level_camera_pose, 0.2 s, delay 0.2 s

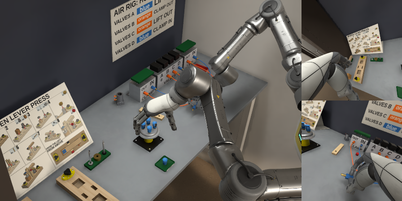R 245 1237 1437, -16 96 -24, -84 0 55, 0, tips 18 39 122, 22 61 123, 7 47 74, -10 43 66. L 42 921 966, 0 100 0, 100 0 6, 104, tips 9 10 133, 25 -112 135, 6 -113 135, -11 -113 131. Base. Camera 1276, 2 64 77, 100 -3 0
R561809609484596476416500555000t500500500i500500500m500500500r500500500 L510730491500600500600500506104t500500500i500500500m500500500r500500500 B500500500

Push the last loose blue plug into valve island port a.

R557802616476596484448501585000t502520492i501482490m500501495r500501496
